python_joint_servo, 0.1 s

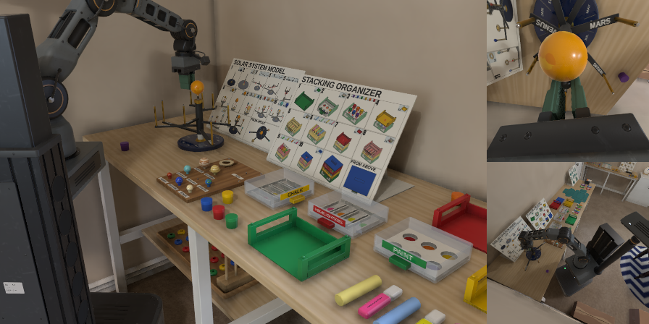R joints 37 34 81 0 65 81, 479 -319 974, 0 0 -100, -88 48 0, 12. Torso joints 469. Base. Camera -1048 -607 1285, 93 6 -37, 5 -100 -2
arm.servo_j([0.653, 0.600, 1.407, 0.003, 1.135, 1.414])
arm.gripper.move(0.012)
torso.move(0.469)
base.move(0.000, 0.000, 0.000)

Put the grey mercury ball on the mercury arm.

arm.servo_j([0.653, 0.604, 1.410, 0.003, 1.129, 1.414])
arm.gripper.move(0.009)
